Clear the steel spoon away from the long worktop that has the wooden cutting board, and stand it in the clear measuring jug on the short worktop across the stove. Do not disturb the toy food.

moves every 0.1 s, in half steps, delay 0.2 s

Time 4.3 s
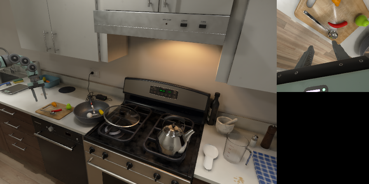C525 R310671563528593475584490554054e252595542

R472530524487468494495e452512521
R474528526487466494500e455520517
R478530523485466492500
R483532522487468492500
R487530520489472494500
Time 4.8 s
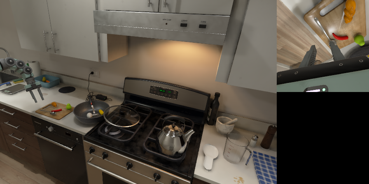C525 R302680570543586473560495580042e240602546

R488528514490476497500
R493524509492480497500
R493520505494486497500
R495514505496490497500
R499506504
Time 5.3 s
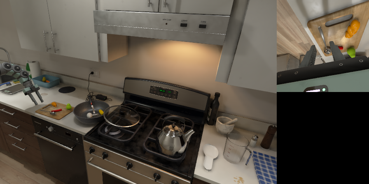C525 R299686573551582476543500590042e235610546

hold
hold
hold
hold
R504502499
R507506497
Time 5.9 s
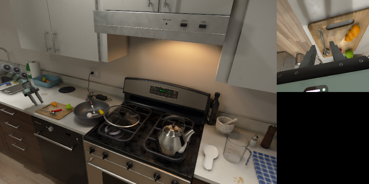C525 R299687574552582476541500591042e234611546

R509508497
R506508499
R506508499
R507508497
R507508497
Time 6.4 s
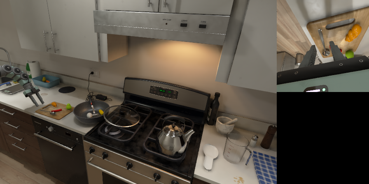C525 R301689573552582476541500591042e236611546

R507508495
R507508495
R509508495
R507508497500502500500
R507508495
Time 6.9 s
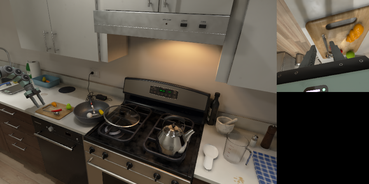C525 R303691573552582477541500591042e237612546

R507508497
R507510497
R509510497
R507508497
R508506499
